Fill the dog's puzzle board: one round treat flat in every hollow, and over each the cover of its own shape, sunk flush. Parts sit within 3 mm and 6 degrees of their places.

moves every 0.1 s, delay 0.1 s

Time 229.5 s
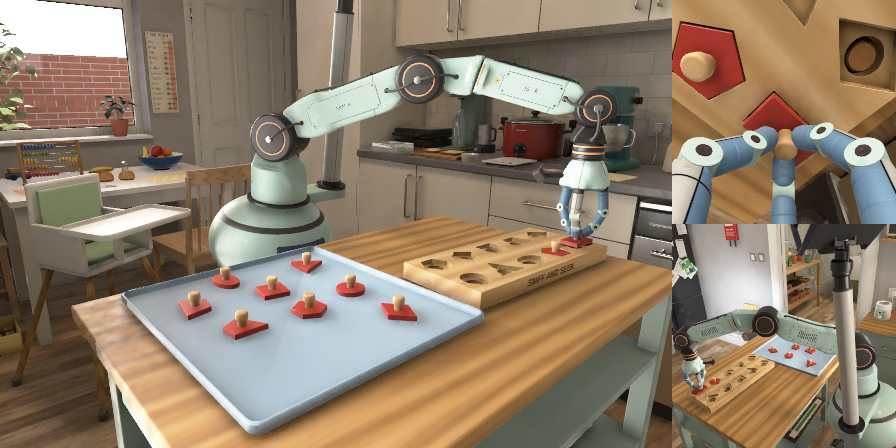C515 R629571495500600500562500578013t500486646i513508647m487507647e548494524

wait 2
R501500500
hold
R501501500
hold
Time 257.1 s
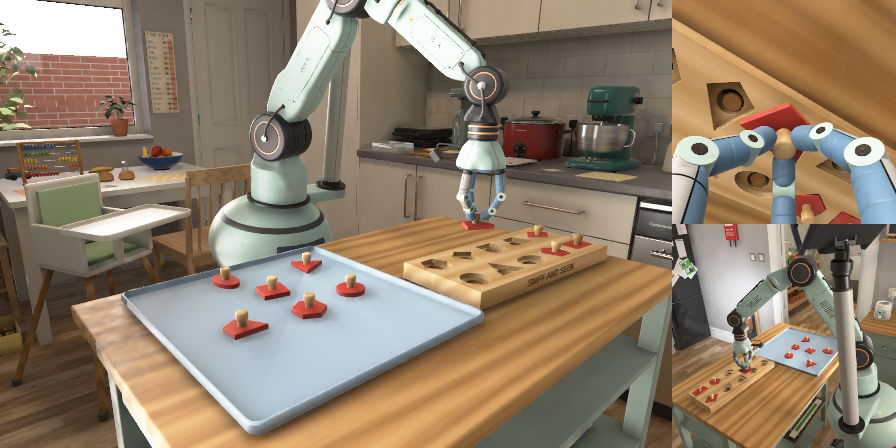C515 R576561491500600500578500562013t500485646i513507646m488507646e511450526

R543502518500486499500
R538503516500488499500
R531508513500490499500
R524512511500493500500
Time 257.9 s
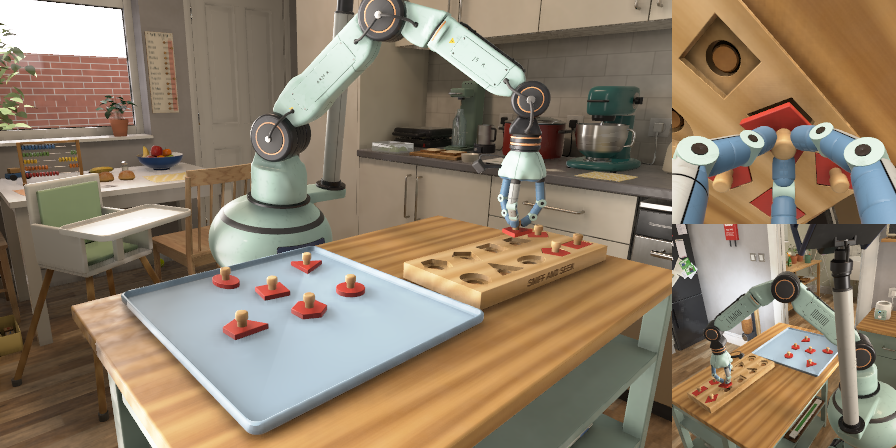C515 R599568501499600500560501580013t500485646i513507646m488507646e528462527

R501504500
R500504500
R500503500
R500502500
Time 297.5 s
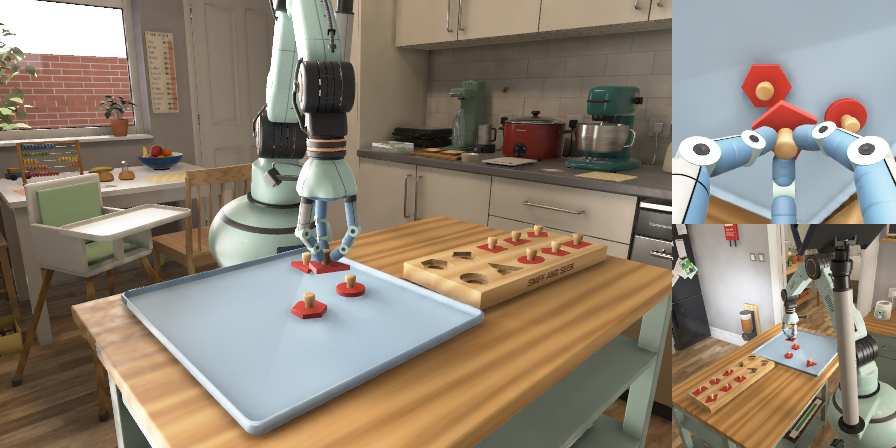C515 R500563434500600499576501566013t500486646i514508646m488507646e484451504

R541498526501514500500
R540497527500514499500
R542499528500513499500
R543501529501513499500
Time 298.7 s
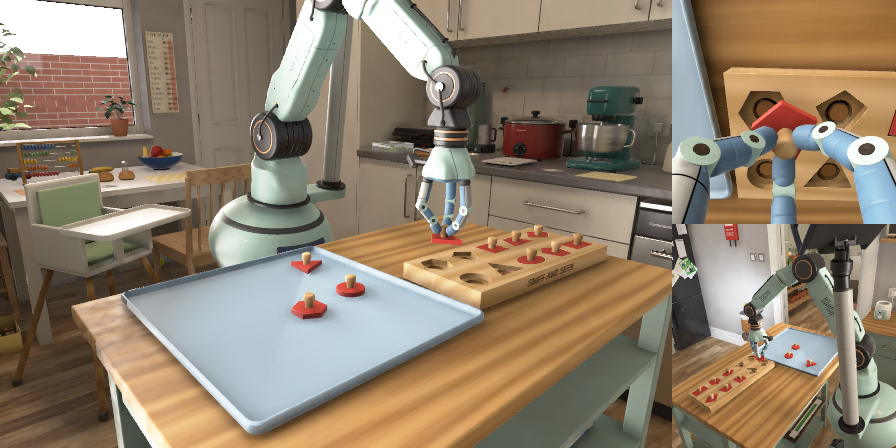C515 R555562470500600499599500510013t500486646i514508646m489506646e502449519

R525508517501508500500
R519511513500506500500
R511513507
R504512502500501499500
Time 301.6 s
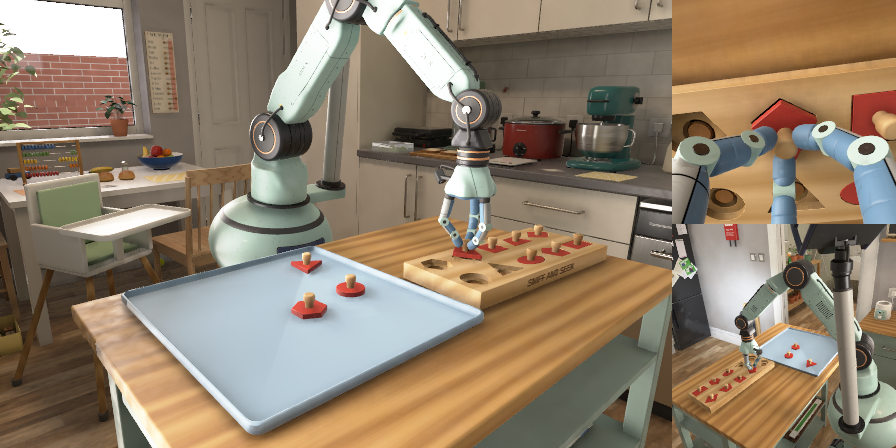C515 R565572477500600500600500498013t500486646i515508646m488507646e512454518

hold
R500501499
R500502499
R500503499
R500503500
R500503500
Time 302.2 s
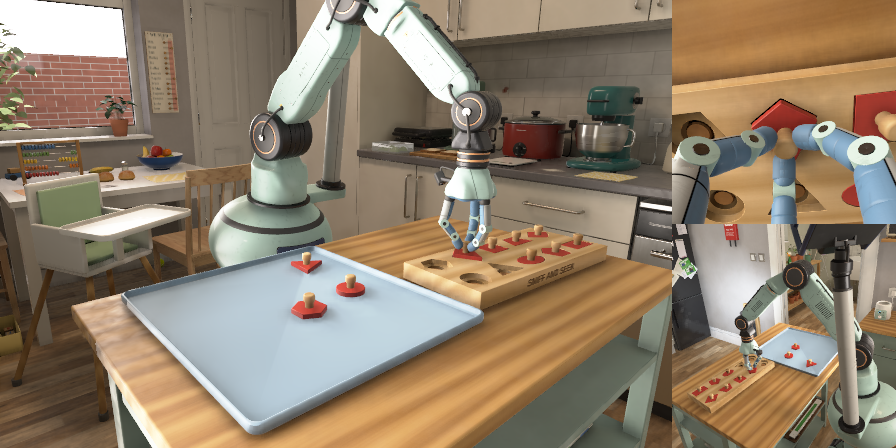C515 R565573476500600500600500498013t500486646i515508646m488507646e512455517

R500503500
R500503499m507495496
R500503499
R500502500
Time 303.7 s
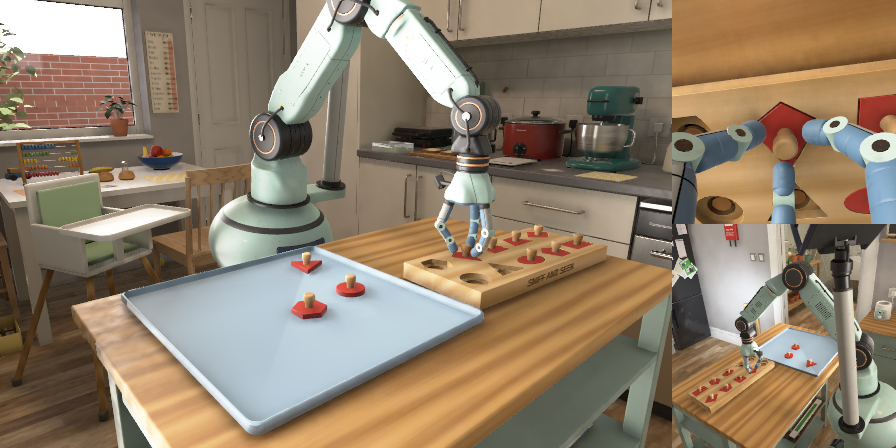C515 R565574476500600500600500498033t500475646i522512646m478512646e513455517

hold
R501494500
R500488500
R495482501500499500500
R488479501500498500500
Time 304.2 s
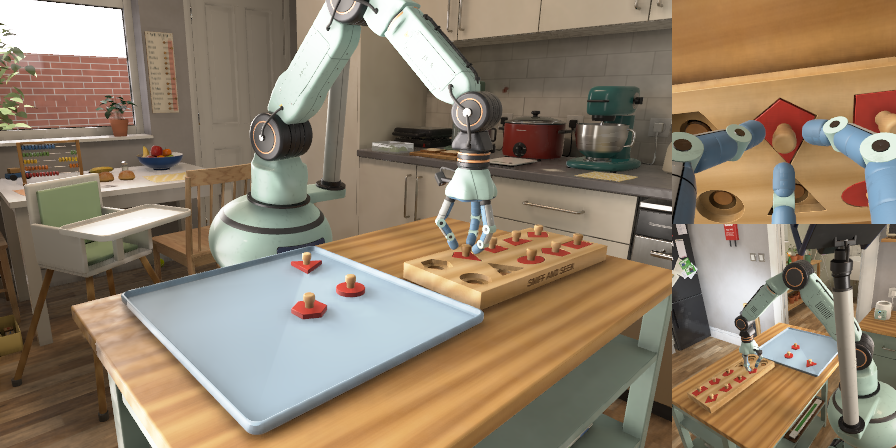C515 R565571476500600500600500498034t500475646i522512646m478513646e511453518

R476483502500495500500
R463490503500492500500
R454494503500490500500
R450497502501490501500
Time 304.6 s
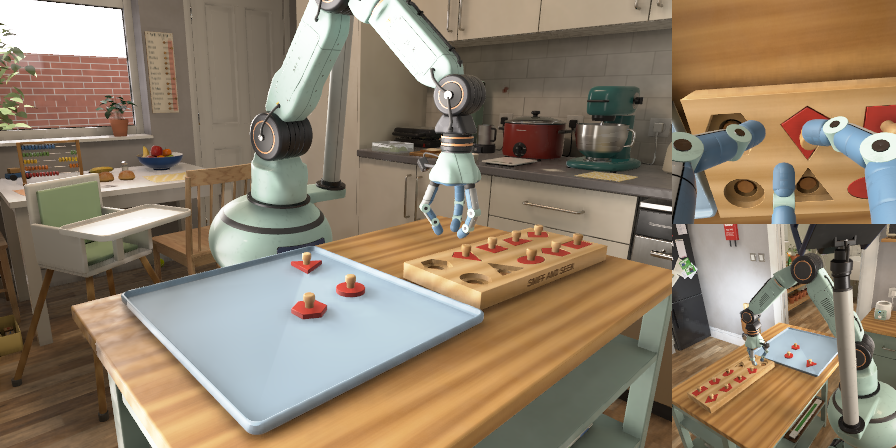C515 R555565477501600499600499505034t500475646i522512646m478513646e503448522

R448500501501489501500
R449501501500489501500
R450500502500489501500
R452499502500489501500
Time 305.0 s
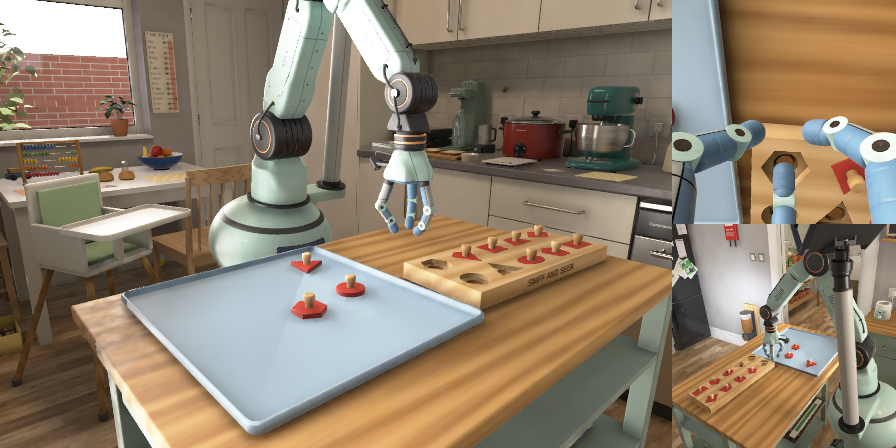C515 R531564478501600500597499523034t500475646i522512646m478513646e490441527

R448500502500489501500
R445501502500489501500
R447501502500490501500
R450501500500490501500
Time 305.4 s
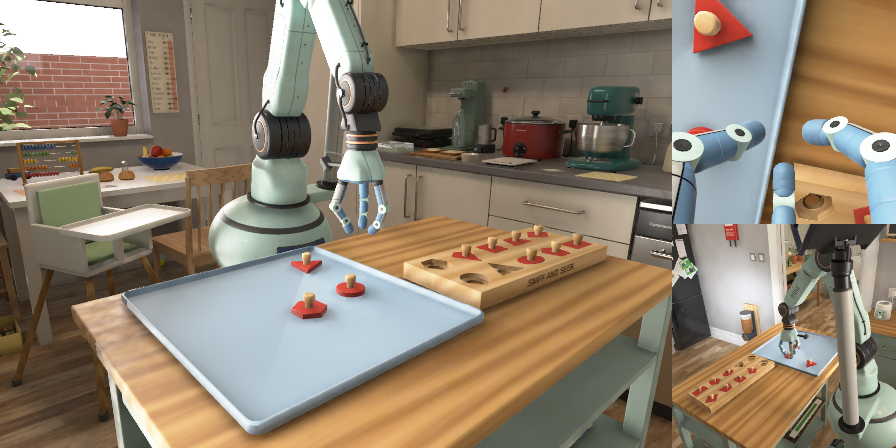C515 R508565479501600500592499539034t500475646i522512646m478513646e481437533

R453504500500490501500
R460508501500492501500
R471515501500494501500
R482519501500496501500
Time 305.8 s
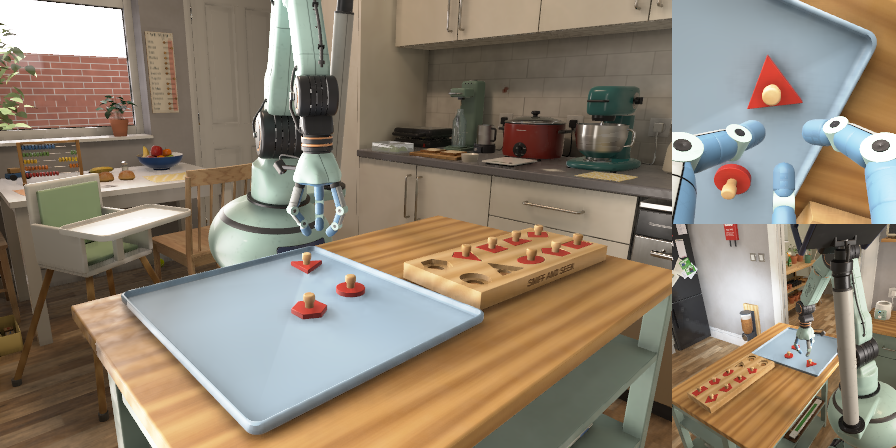C515 R489567480501600500586499551034t500475646i522512646m478513646e478437532

R493517500
R499513500
R501507500
R500502500
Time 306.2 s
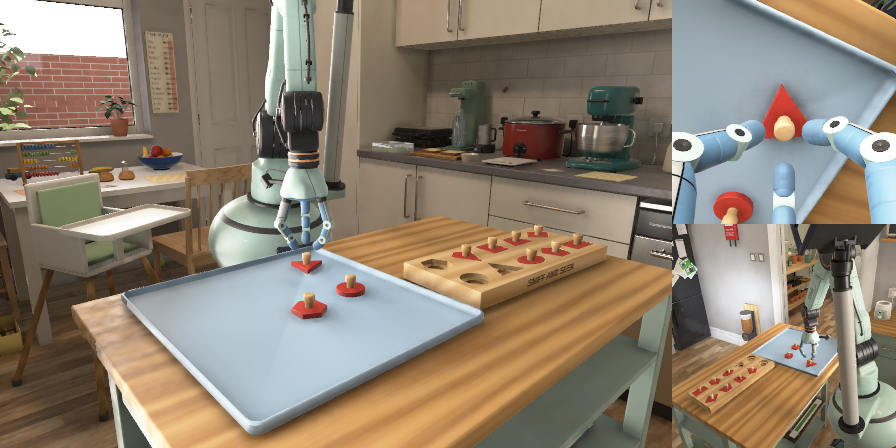C515 R486573480501600501585499553034t500475646i522512646m478513646e479438527

hold
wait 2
R500504500
R500508500
R500510501
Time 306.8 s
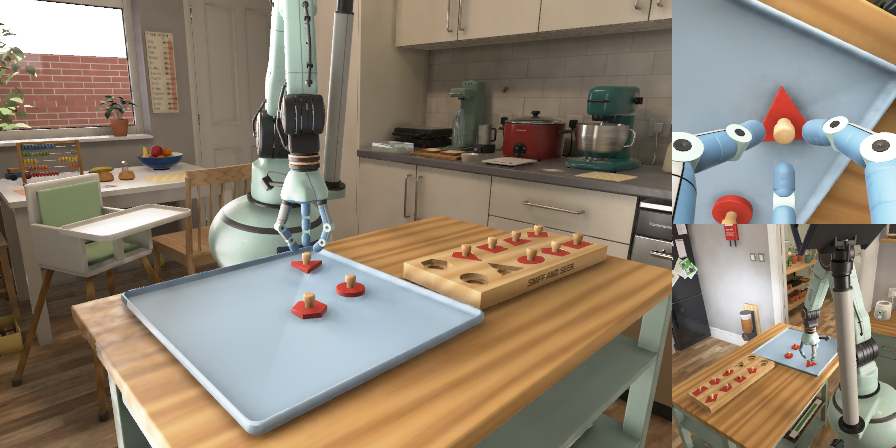C515 R486574480500600500585500553034t500475646i522512646m478513646e479439526

R500510501
R500508500
R500505499
R500503499
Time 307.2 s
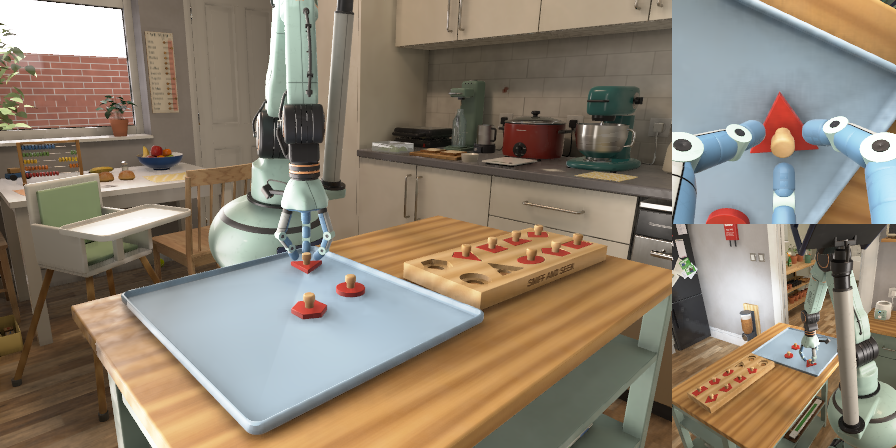C515 R486579480500600500585500553034t500475646i522512646m478513646e480440523

hold
hold
Rt500504500i497499500m504498500
hold
Rm504498500
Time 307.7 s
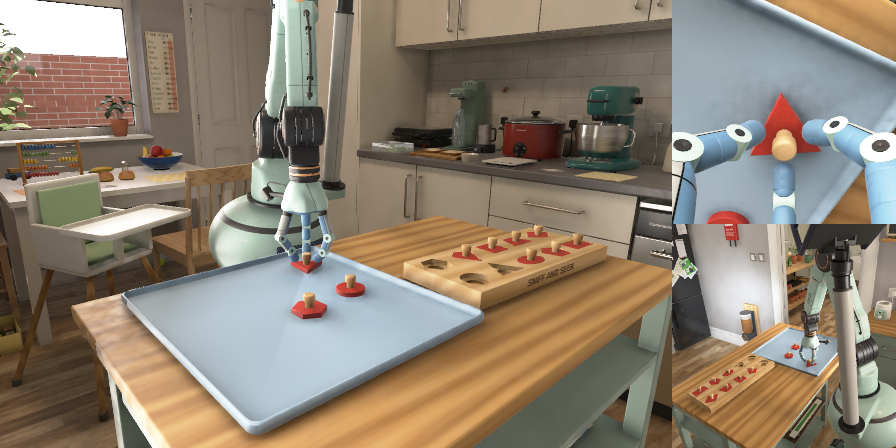C515 R486579480500600500585500553032t500476646i521512646m479512646e480441522

Rt500504501i497498501m504498500
Ri497498501m504498500
Rt500504500i496498500m504497500
Rt500505500i495497500m504497500
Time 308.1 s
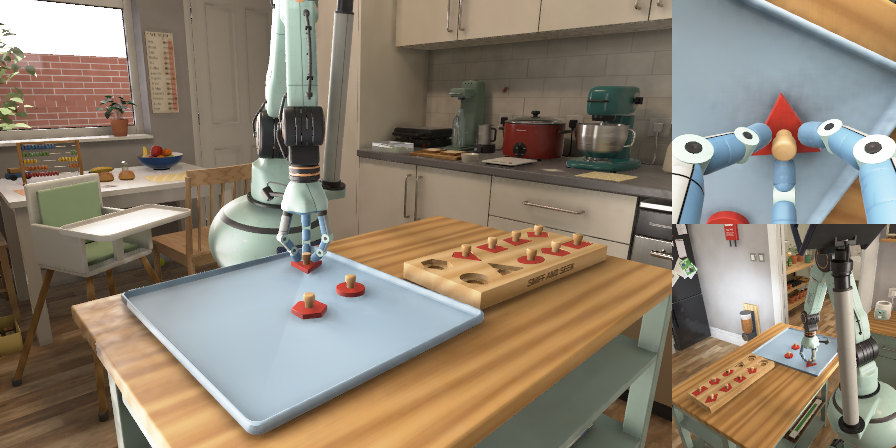C515 R486579480500600500585500553023t500481647i518510647m484510647e480441522

Rt500505500i495497500m504497500
Rt500505500i495497500m504498500
Rt500503498i496498498m504498498
Rt500506496i491495495m509495495
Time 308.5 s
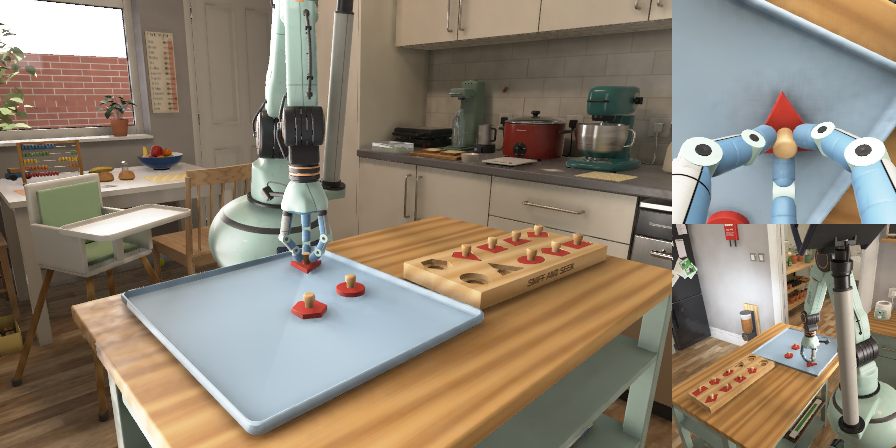C515 R486579480500600500585500553015t500485648i514508648m487508647e480441522

Rt500510494i486492491m514492491
Rt500511495
hold
hold
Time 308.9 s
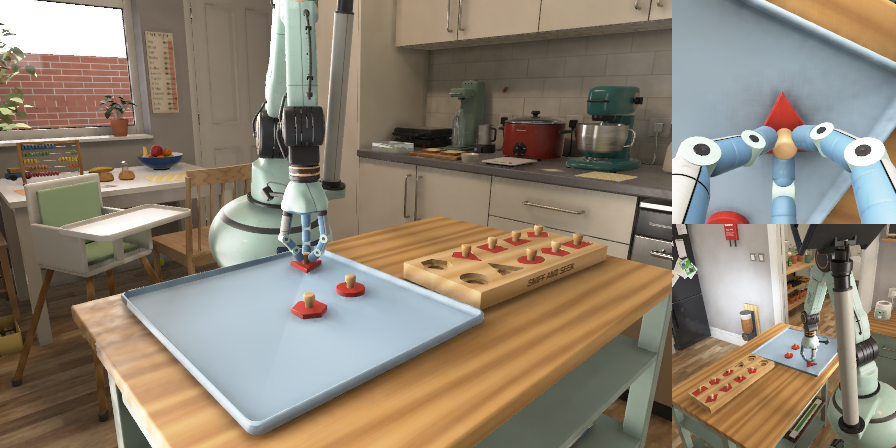C515 R486579480500600500585500553013t500486646i513508646m488507646e480441522

R501494500
R501488501t500510495
R500481501
R502476501
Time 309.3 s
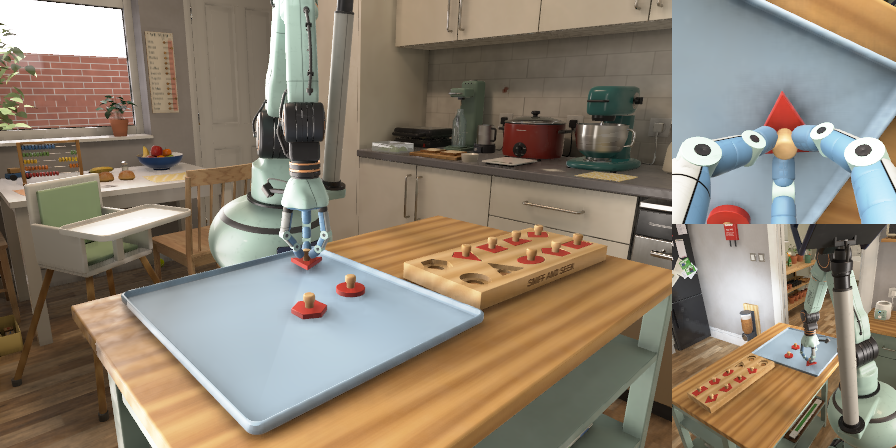C515 R486576480500600500585500553013t500486646i513508646m488507646e479439527

R510473499500502500500
R520472496500503500500
R533479491500505500500
R543488488500507500500
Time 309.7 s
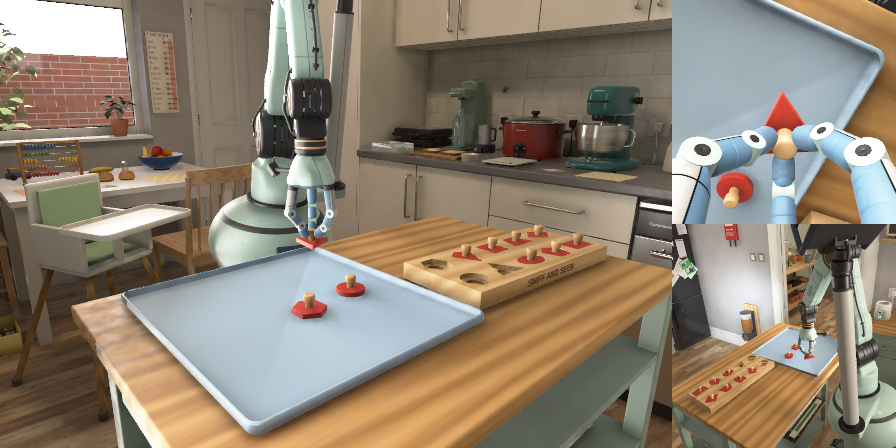C515 R491565479500600500586500551013t500486646i513508646m488507646e478436534

R546496487501508500500
R547499488501508500500
R547500489500507499500
R550500489500508499500
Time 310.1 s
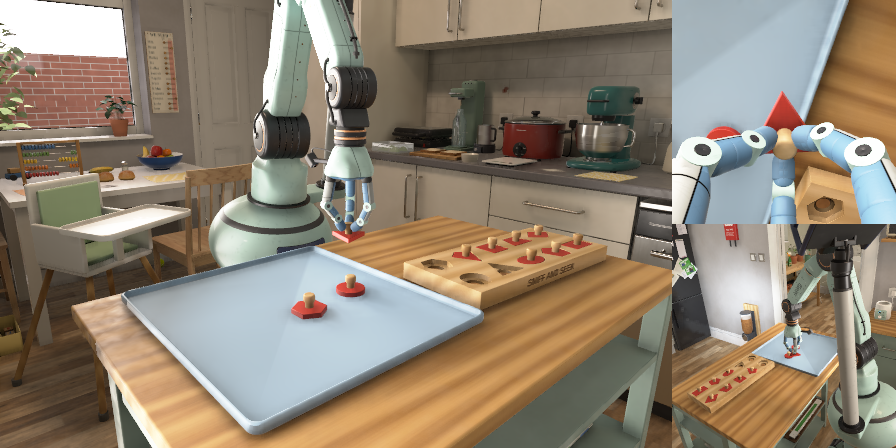C515 R510562474499600500591501541013t500486646i513508646m488507646e483438530

R550499488500508499500
R548499488500508499500
R547500490500508499500
R550500491500508499500
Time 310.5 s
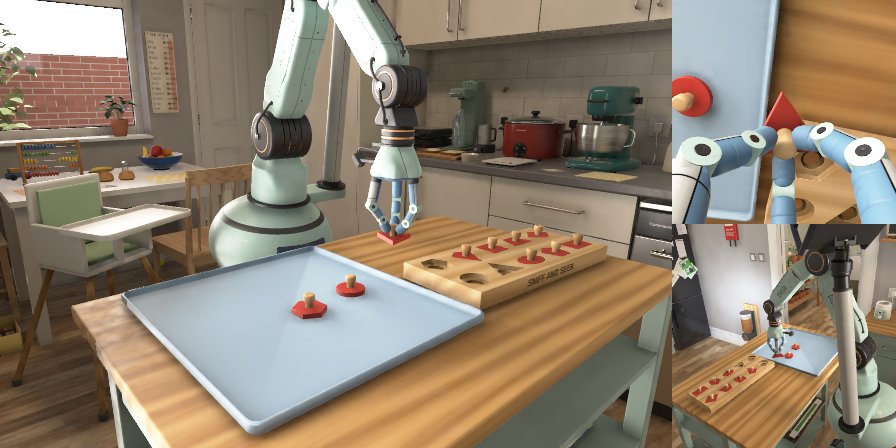C515 R534562468499600500596501528013t500486646i513508646m488507646e495445521

R551500490500507499500
R551500489500507499500
R550499489499508499500
R546499490499508499500
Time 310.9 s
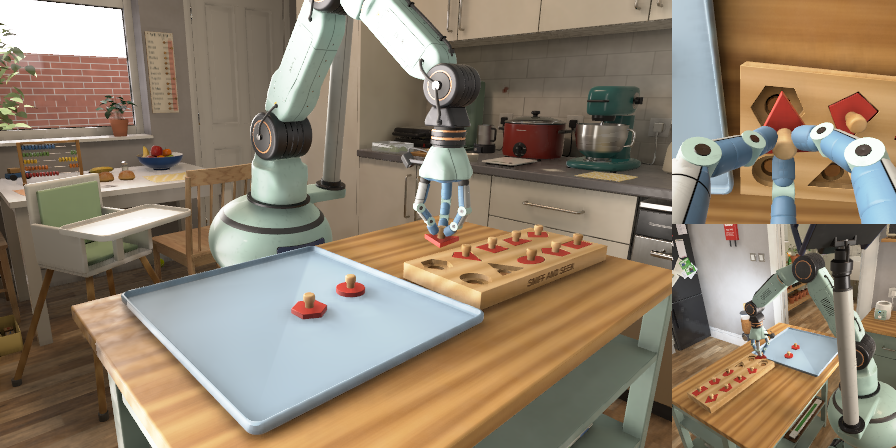C515 R553561464499600501598501518013t500486646i513508646m488507646e504451516

R543501491500507499500
R539505491500506499500
R531510492500505499500
R523513494500504499500
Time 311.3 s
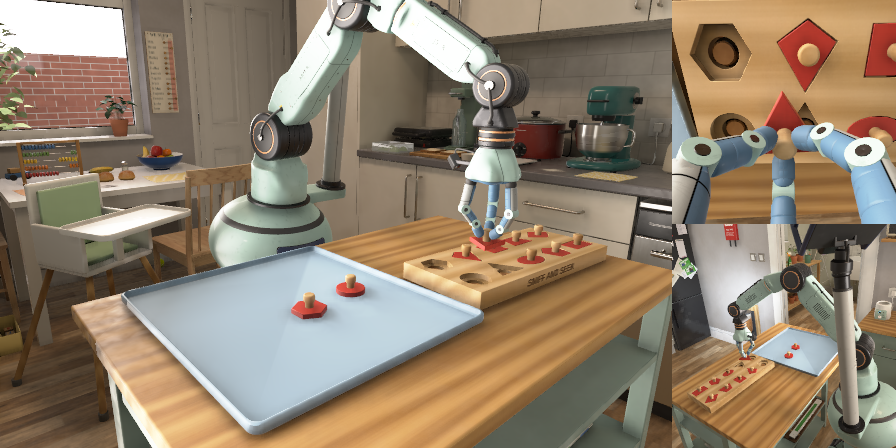C515 R572562460499600500600501508013t500486646i513508646m488507646e514460512

R513514496
R504513498
R500510500
R499507500
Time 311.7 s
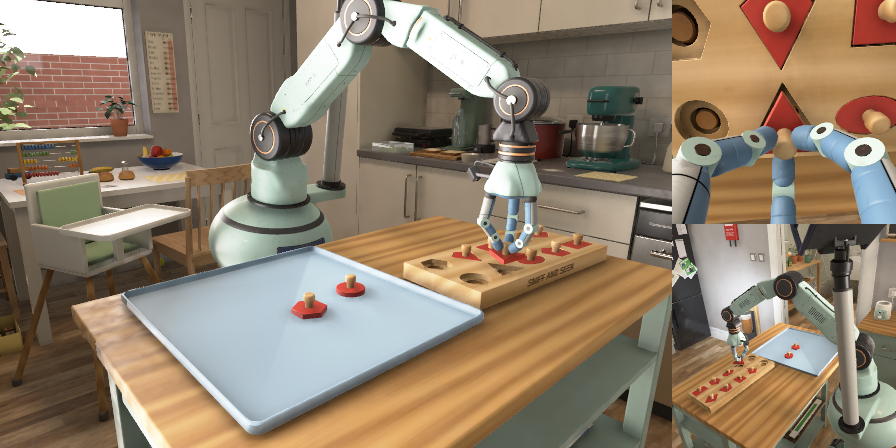C515 R579568458500600500600500504013t500486646i513508646m488507646e520466509

R500504500
R500503500i487491492m513494493
R500502500
R500502500
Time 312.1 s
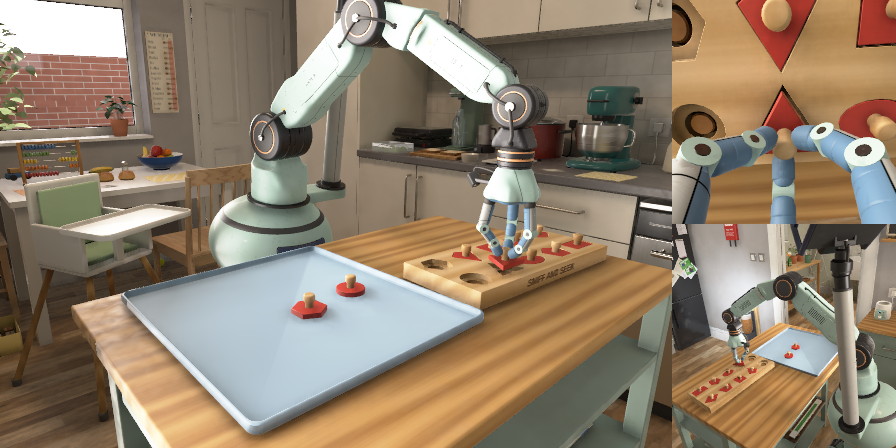C515 R578570458500600500600500504013t500486646i513507646m488507646e520467508

hold
R500500500
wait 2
R500500500500501500500
R501501500
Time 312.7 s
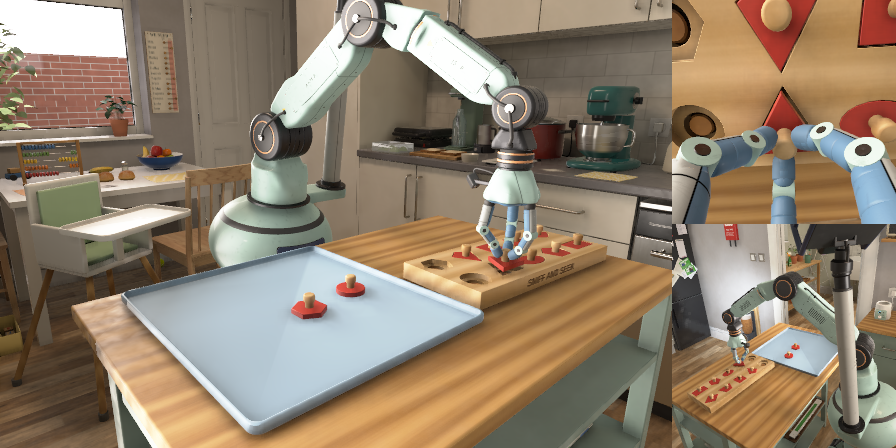C515 R579570458500600500600500504013t500486646i513507646m488507646e520467508

R501502500500501500500
R500502500
R500502500
hold
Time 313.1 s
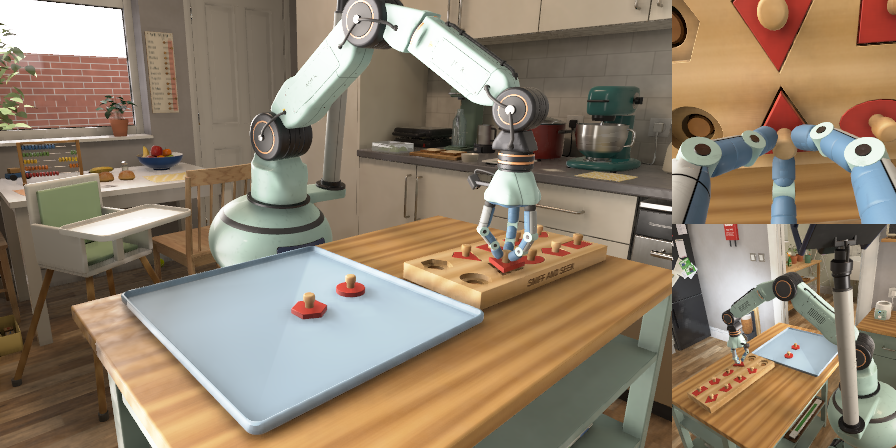C515 R579571458500600500600500503013t500486646i513507646m488507646e520467508

hold
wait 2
R500501500
R500502500
R500503500
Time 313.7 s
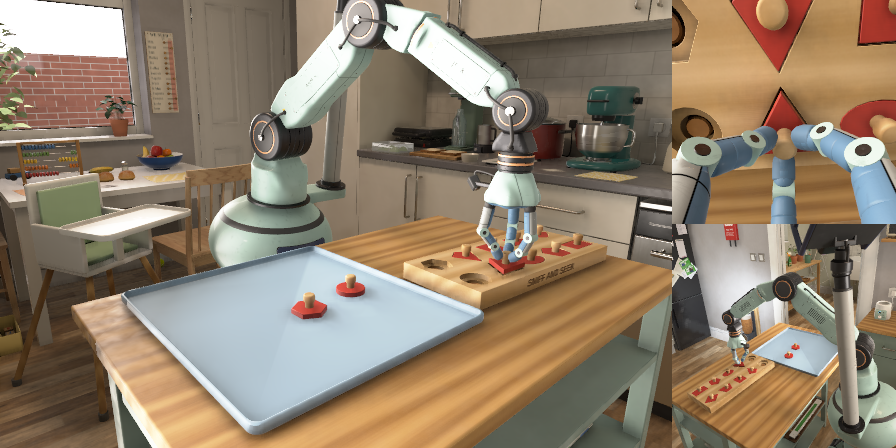C515 R579572458500600500600500503013t500486646i513507646m488507646e520467508

R500503500
R500503500
R500504500
R500504500
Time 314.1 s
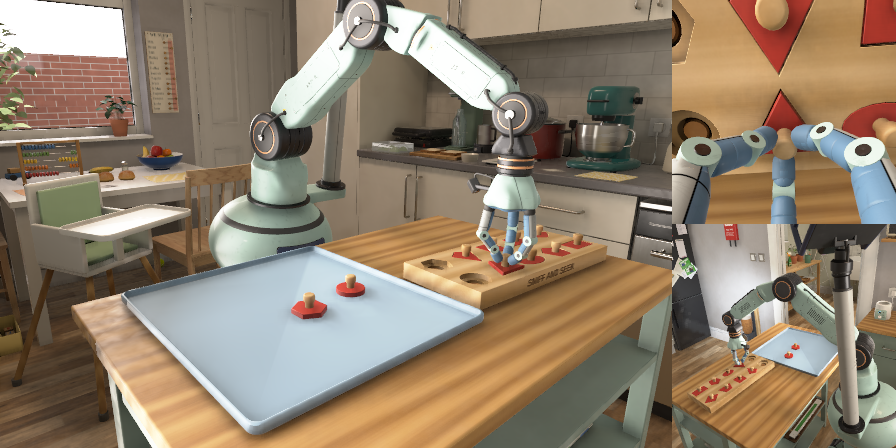C515 R579573458500600500600500503013t500486646i513507646m488507646e521468507

R499503500
R499502499
hold
hold
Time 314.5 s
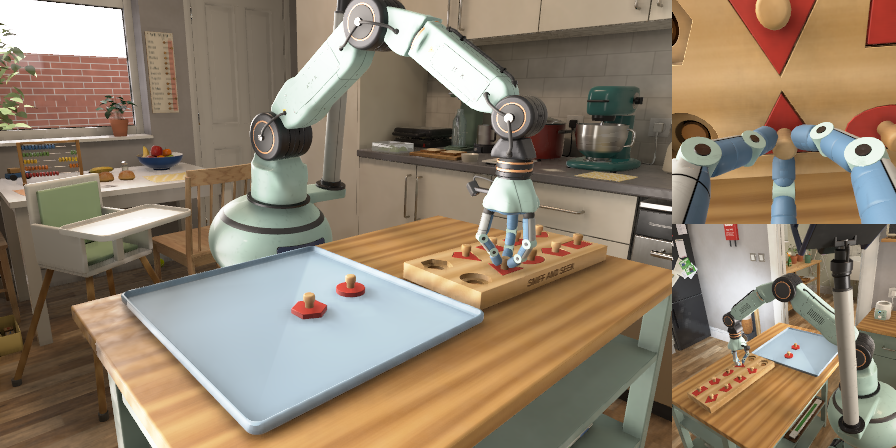C515 R579574458500600500600500503013t500486646i513507646m488507646e521468507

Ri487492492m512493493
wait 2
Rt500505498i493496497m506497497
Rt500499500i500500501m501500500
Rt500498500i502501500m498501500
Rt500496500i503502500m497502500
Rt500491500i507504499m492505500
Ri507504500m492505500
Rt500495500i504503500m494503500
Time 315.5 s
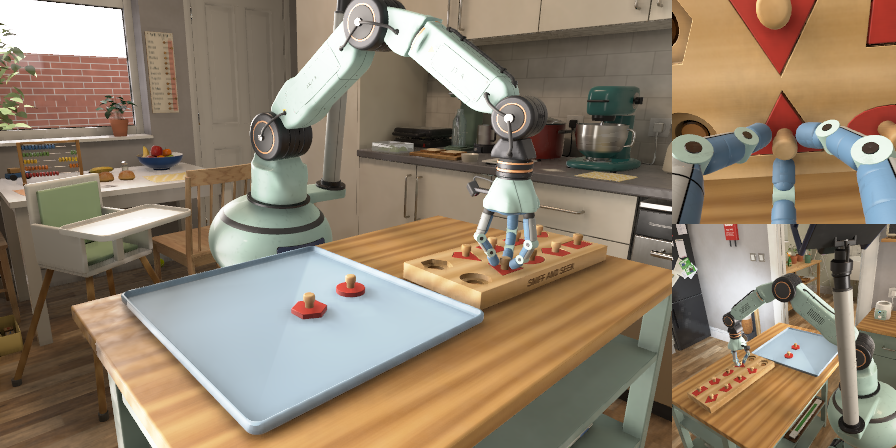C515 R579574458500600500600500503026t500478647i518510646m483510646e521469507

Rm498501500
hold
hold
R500494500
R500487500
